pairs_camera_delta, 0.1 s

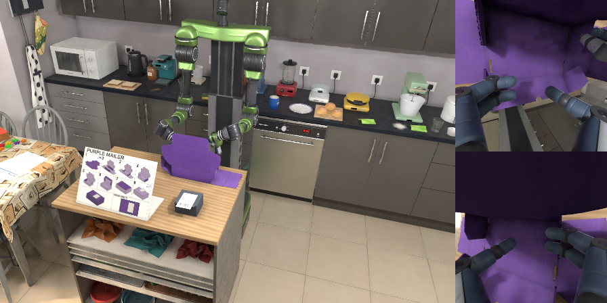R -279 64 2117, 22 98 -2, -95 21 22, 41, tips 0 -30 130, 12 29 131, -12 27 130. L -121 18 2148, -44 76 47, -86 -51 3, 41, tips 0 29 130, 12 -29 131, -12 -29 131. Base. Camera 1249, 4 -85 -52

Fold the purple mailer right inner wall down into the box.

R: position x=+1 y=+7 z=+3 rotation rx=-0.1 ry=+0.4 rz=-0.9 grip=+5 thumb thumb_x=+0 thumb_y=+0 thumb_z=+0 index index_x=+0 index_y=+1 index_z=+0 middle middle_x=+0 middle_y=+9 middle_z=+4 | L: position x=+37 y=-22 z=+42 rotation rx=-1.2 ry=-0.1 rz=+0.3 grip=-1 thumb thumb_x=+0 thumb_y=+0 thumb_z=+0 index index_x=+0 index_y=+1 index_z=+0 middle middle_x=+0 middle_y=+0 middle_z=+0 | base forward=+0 left=+0 turn_left=+0.0
